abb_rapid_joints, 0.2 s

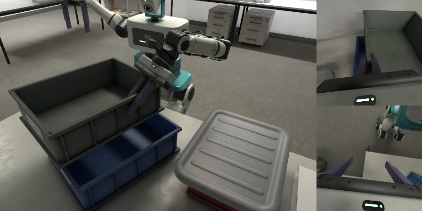R joints 157 53 -117 95 -49 115 -138, 344 -312 301, 0 0 -100, 0 100 0, 128. L joints 108 43 -87 57 -80 64 5, 729 313 239, 67 -28 -69, -23 -96 16, 13. Torso joints 205. Camera 1174 689 651, -71 -42 -57, -52 86 1
T_ROB_R: MoveAbsJ [157.2,53.3,-117.1,95.4,-48.9,115.2,-137.9], vmax, fine, tool0;
T_ROB_R: g_MoveTo 128.0;
T_ROB_L: MoveAbsJ [108.2,43.0,-87.5,57.0,-80.4,63.5,4.8], vmax, fine, tool0;
T_ROB_L: g_MoveTo 13.5;
Set_torso [205.0];

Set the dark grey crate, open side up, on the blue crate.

T_ROB_R: MoveAbsJ [157.3,53.5,-117.0,95.6,-48.9,115.3,-137.8], vmax, fine, tool0;
T_ROB_L: MoveAbsJ [106.7,42.6,-84.1,46.2,-75.5,66.7,-7.5], vmax, fine, tool0;
T_ROB_L: g_MoveTo 0.0;
